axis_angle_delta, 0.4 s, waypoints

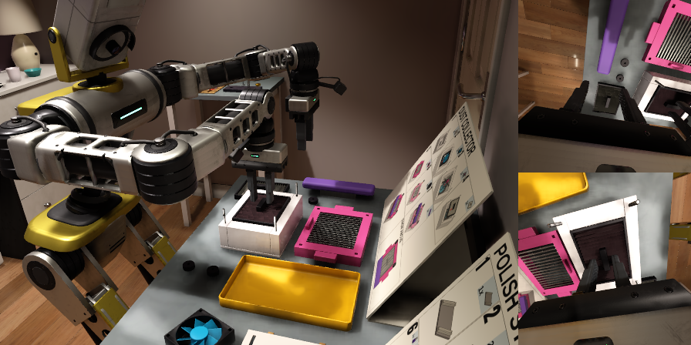R 381 51 893, 0 0 -100, -100 -1 0, 26. L 420 263 947, 1 0 -100, 1 -100 0, 55. Base. Camera 710 -734 1351, -35 83 -43, 93 36 -6

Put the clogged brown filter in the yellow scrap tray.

right position: -0.1 0.0 -1.1; rotation: 0.98 0.17 -0.13 0.1
left position: 0.0 0.0 0.0
base: 0.0 0.0 0.0
